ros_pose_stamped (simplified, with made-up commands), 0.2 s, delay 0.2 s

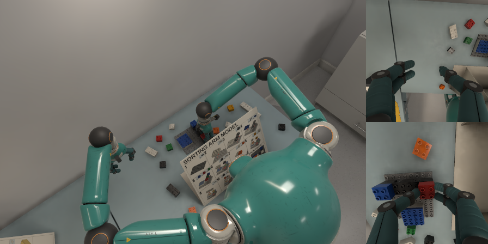R 437 -35 860, 0 0 -100, -100 7 0, 25, tips 0 -21 144, 12 21 146, -12 21 146. L 464 365 1062, 0 0 -100, -1 -100 0, 49, tips 0 34 145, 12 -32 146, -12 -32 146. Base. Camera 4 304 1932, 46 -24 -86, -59 -80 -9
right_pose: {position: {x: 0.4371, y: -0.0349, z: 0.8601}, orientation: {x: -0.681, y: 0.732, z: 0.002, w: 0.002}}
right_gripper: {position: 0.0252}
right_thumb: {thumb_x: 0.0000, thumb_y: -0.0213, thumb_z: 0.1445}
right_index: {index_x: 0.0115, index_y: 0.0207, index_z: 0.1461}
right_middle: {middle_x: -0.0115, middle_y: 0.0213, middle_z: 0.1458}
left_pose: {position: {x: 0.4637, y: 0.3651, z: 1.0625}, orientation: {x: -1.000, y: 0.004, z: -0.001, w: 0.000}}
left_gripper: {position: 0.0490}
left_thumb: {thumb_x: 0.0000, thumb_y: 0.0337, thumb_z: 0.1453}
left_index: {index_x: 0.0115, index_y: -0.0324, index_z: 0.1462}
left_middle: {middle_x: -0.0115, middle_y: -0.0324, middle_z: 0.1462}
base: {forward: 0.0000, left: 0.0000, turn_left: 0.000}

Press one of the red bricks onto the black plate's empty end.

right_pose: {position: {x: 0.4380, y: -0.0349, z: 0.8581}, orientation: {x: -0.678, y: 0.735, z: 0.001, w: 0.002}}
right_gripper: {position: 0.0103}
right_thumb: {thumb_x: 0.0000, thumb_y: 0.0033, thumb_z: 0.1331}
right_index: {index_x: 0.0115, index_y: -0.0004, index_z: 0.1381}
right_middle: {middle_x: -0.0115, middle_y: 0.0023, middle_z: 0.1389}
left_gripper: {position: 0.0496}
left_thumb: {thumb_x: 0.0000, thumb_y: 0.0340, thumb_z: 0.1453}
left_index: {index_x: 0.0115, index_y: -0.0327, index_z: 0.1463}
left_middle: {middle_x: -0.0115, middle_y: -0.0327, middle_z: 0.1463}
base: {forward: 0.0000, left: 0.0001, turn_left: 0.000}
